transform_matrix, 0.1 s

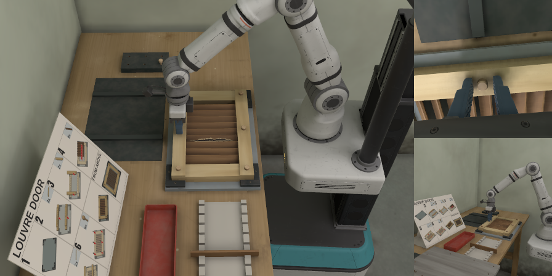R 514 111 46, 0 0 -100, 5 -100 0, 26. Base. Camera 374 1135 1175, 3 -66 -75, -100 -5 0
matrix: 0.999 0.054 -0.002 0.514 0.054 -0.999 0.000 0.111 -0.002 0.000 -1.000 0.046; gripper: 0.026
base: 0.000 0.000 0.000

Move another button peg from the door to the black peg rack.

matrix: 0.999 0.054 -0.002 0.514 0.054 -0.999 0.000 0.110 -0.002 0.000 -1.000 0.047; gripper: 0.000
